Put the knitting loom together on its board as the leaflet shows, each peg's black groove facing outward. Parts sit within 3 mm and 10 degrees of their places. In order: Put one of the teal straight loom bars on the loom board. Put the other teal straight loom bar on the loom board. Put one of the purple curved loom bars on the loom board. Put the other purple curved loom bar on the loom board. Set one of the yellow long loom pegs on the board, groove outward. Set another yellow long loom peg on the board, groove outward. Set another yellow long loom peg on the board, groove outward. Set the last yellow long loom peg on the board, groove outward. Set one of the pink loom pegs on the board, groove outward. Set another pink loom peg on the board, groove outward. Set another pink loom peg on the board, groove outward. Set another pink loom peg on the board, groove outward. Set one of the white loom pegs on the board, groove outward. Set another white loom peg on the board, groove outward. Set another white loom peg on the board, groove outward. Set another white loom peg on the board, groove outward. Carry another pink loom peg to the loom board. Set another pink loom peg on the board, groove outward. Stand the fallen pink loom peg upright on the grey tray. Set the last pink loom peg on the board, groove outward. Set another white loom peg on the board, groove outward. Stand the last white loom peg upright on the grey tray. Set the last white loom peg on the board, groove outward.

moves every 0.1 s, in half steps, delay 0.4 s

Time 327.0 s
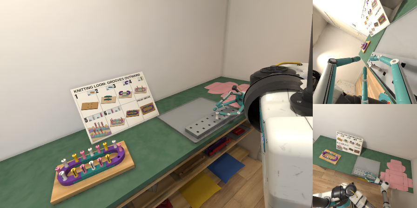C526 R566594409408513464513599502033t500477699i520512700m479511700e669534368

R478480514488470437500
R478480511496472436500
R481482505506476435500t500502501i497498500m503499500
R485482497520482436500t500502500i496497499m504498499
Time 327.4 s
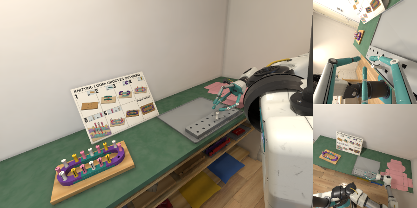C526 R564592411421536450541591501033t500477699i520512700m479511700e663521379

R488484489534486440500t500507498i490494497m510495497
R495486481547492447500t500501500i499500500m501500500
R499490474558494457500e483428454
R504494471564498464500e506456442
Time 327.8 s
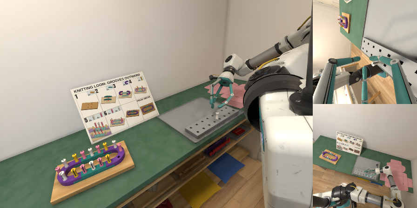C526 R563591413453563437575565509031t500478700i519511700m481511700e648506395

R504496471565498469500i502501500e524488448
R505498472563500473500i501500500e526506463
R503502476556500476500e517512483
R503512482543500482500e510514502
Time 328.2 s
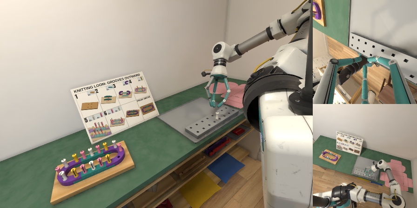C526 R563591411480588457590533527026t500480699i516510699m484510699e644493388

R503520487525500489500e501516517
R500518494512500495500e500514516
Re499508508
hold
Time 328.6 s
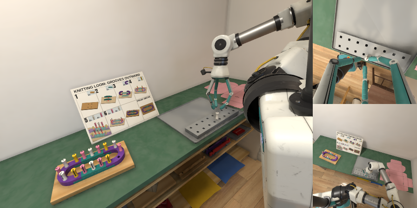C526 R565592409496600492593506535027t500480700i517510699m483510699e647494383

hold
R500498497500484500500e514538517
R500498497500466500500e521556524
R500500497500440500500
